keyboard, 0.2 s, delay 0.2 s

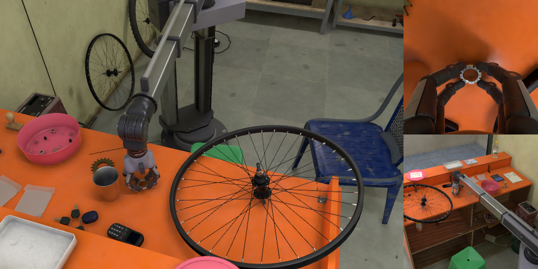R -181 937 727, 0 100 0, 94 0 33, 17, tips 19 -16 146, 18 17 146, -18 18 146, -18 -19 146. Camera 957, 1 70 71, 100 -1 0

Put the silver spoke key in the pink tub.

> r20 x15
